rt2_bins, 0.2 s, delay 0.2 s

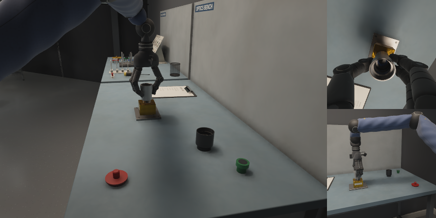R 684 -630 961, 1 0 -100, -59 81 -1, 37, tips 0 -30 176, 15 29 178, -15 30 178. Base. Camera -209 -893 1244, 91 19 -37, 21 -98 1

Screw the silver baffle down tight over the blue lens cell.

0 127 129 128 128 128 62 218 128 128 128 128 128 128 128 128 128 128 128 128
